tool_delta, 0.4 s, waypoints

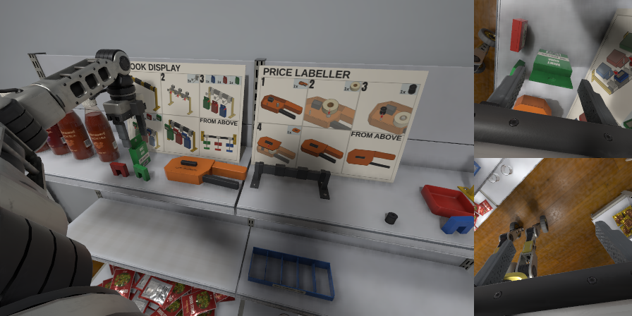R 518 134 -74, 0 100 0, 76 0 -65, 110. L -312 277 561, 0 100 -1, 19 1 98, 73. Base. Head 41 32. Camera 378, 0 53 85, 100 0 0

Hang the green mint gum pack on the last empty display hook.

R500500500 L502499523500500500500 B500500500
